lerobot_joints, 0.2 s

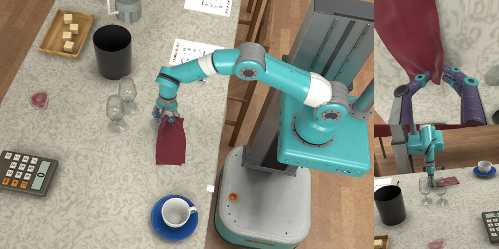R joints 89 61 68 -16 58 -11, 68 -505 32, 0 -2 -100, -6 -100 2, 19, tips 0 -17 122, 10 17 123, -10 17 123. Torso joints 530. Camera 873 -388 1249, -55 -2 -84, -17 98 8
{"j1.pos": 89.0, "j2.pos": 60.9, "j3.pos": 68.0, "j4.pos": -15.8, "j5.pos": 58.1, "j6.pos": -11.2, "grip.pos": 18, "thumb_x.pos": 0.0, "thumb_y.pos": -17.1, "thumb_z.pos": 121.6, "index_x.pos": 9.7, "index_y.pos": 16.7, "index_z.pos": 122.8, "middle_x.pos": -9.7, "middle_y.pos": 16.6, "middle_z.pos": 122.6, "t1.pos": 530.0}

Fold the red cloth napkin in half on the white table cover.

{"j1.pos": 89.7, "j2.pos": 57.4, "j3.pos": 73.4, "j4.pos": -14.7, "j5.pos": 56.1, "j6.pos": -20.7, "grip.pos": 11, "thumb_x.pos": 0.0, "thumb_y.pos": -13.4, "thumb_z.pos": 122.1, "index_x.pos": 9.7, "index_y.pos": 12.6, "index_z.pos": 123.2, "middle_x.pos": -9.7, "middle_y.pos": 12.5, "middle_z.pos": 123.1, "t1.pos": 530.0}
